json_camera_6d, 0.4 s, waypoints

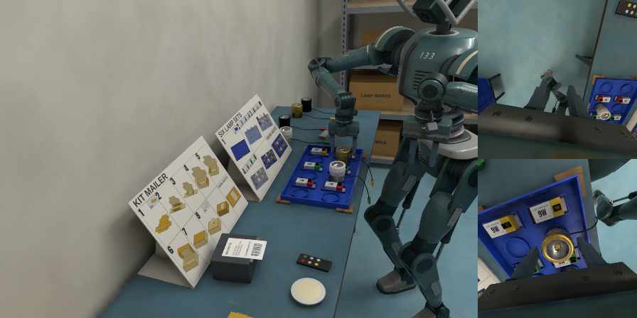R 421 -37 1550, 10 88 47, 88 14 -45, 74. L 505 3 1057, 10 88 47, -85 -17 50, 39. Base. Camera 1605, -10 -88 -47
{"right": {"position": [0.421, -0.037, 1.550], "rotation": [0.457, -0.456, 0.764, 0.884, 0.140, -0.445], "gripper": 0.074}, "left": {"position": [0.505, 0.003, 1.057], "rotation": [-0.524, 0.445, -0.726, -0.846, -0.174, 0.504], "gripper": 0.039}, "base": [0.000, 0.000, 0.000]}

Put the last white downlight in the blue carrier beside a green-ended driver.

{"right": {"position": [0.399, -0.089, 1.552], "rotation": [0.371, -0.475, 0.798, 0.923, 0.097, -0.372], "gripper": 0.076}, "left": {"position": [0.505, 0.003, 1.057], "rotation": [-0.524, 0.445, -0.726, -0.846, -0.174, 0.504], "gripper": 0.039}, "base": [0.000, 0.000, 0.000]}
